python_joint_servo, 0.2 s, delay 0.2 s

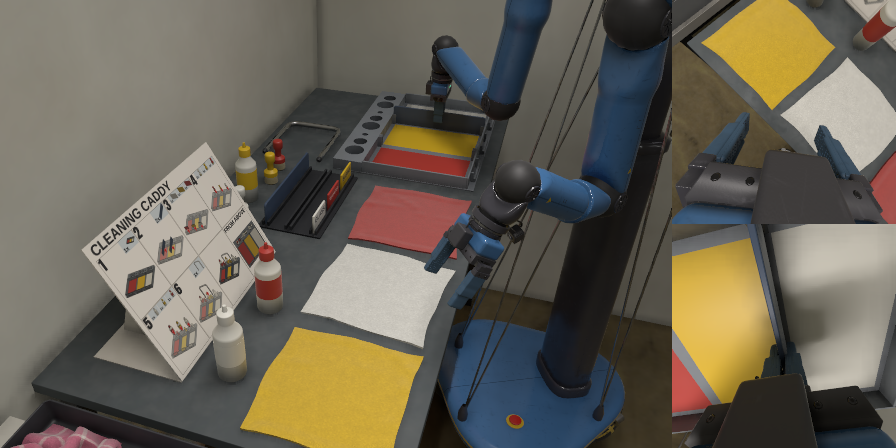R joints 78 3 102 0 -105 -51, 155 -576 864, 0 0 -100, -45 -89 0, 10. L joints 30 -11 132 11 -92 -18, 416 361 978, 50 7 -86, 14 -99 0, 94. Torso joints 740. Base. Camera 736 1217 1708, -12 -82 -56, -99 14 0
right.servo_j([1.365, 0.045, 1.776, -0.002, -1.826, -0.898])
right.gripper.move(0.010)
left.servo_j([0.517, -0.191, 2.298, 0.185, -1.610, -0.318])
left.gripper.move(0.094)
torso.move(0.740)
base.move(0.000, 0.000, 0.000)

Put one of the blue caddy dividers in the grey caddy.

right.servo_j([1.365, 0.039, 1.784, -0.001, -1.826, -0.898])
right.gripper.move(0.034)
left.servo_j([0.520, -0.190, 2.299, 0.186, -1.611, -0.320])
